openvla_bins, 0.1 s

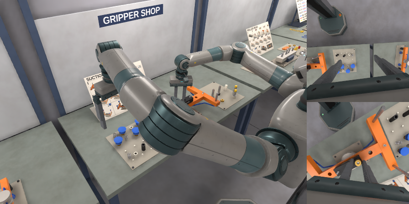R 161 -8 1269, 1 81 59, -100 2 -1, 35. L -132 56 791, 2 80 59, -73 42 -55, 128. Base. Camera 887, -2 -81 -59

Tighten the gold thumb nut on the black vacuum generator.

128 128 127 127 94 103 69 128 128 128 128 128 128 255 128 128 128
